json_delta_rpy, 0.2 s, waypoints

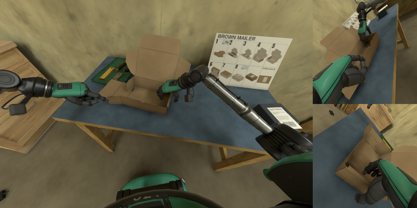R 507 -141 853, 15 -9 -98, 42 91 -1, 63, tips 15 7 124, 21 78 125, 5 91 126, -12 88 121, -27 88 109. L 460 214 915, 8 -19 -98, -32 92 -20, 0, tips 32 -78 94, 29 -110 122, 5 -41 64, -10 -37 59, -22 -37 54. Base. Head -9 43. Camera 142 -13 1276, 62 -11 -78, -15 -99 2

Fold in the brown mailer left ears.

{"right": {"position": {"x": 7.8, "y": 11.8, "z": 37.6}, "rotation": {"roll": -0.4, "pitch": 0.6, "yaw": -0.5}, "grip": 0.68, "thumb": {"thumb_x": 0.0, "thumb_y": -0.5, "thumb_z": 0.0}, "index": {"index_x": 0.0, "index_y": 9.0, "index_z": 0.0}, "middle": {"middle_x": -1.0, "middle_y": -3.7, "middle_z": -0.8}, "ring": {"ring_x": 0.0, "ring_y": 0.2, "ring_z": 0.0}, "little": {"little_x": -0.2, "little_y": 1.7, "little_z": 0.0}}, "left": {"position": {"x": -0.6, "y": 0.4, "z": -0.2}, "thumb": {"thumb_x": 0.0, "thumb_y": 0.4, "thumb_z": 0.6}, "index": {"index_x": 0.0, "index_y": 0.1, "index_z": 0.0}, "middle": {"middle_x": 0.0, "middle_y": 0.0, "middle_z": -0.1}, "ring": {"ring_x": 0.0, "ring_y": -0.1, "ring_z": -0.2}, "little": {"little_x": 0.2, "little_y": 0.0, "little_z": -0.2}}}
